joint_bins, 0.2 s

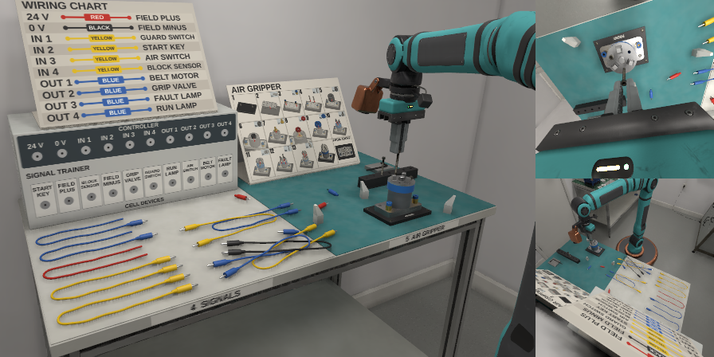R joints 1 -4 101 0 83 -21, 614 -12 167, 0 0 -100, -34 94 0, 9. Base. Camera -397 497 485, 92 -17 -35, -17 -98 2

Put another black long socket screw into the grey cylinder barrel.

128 128 130 128 126 127 0 128 128 128
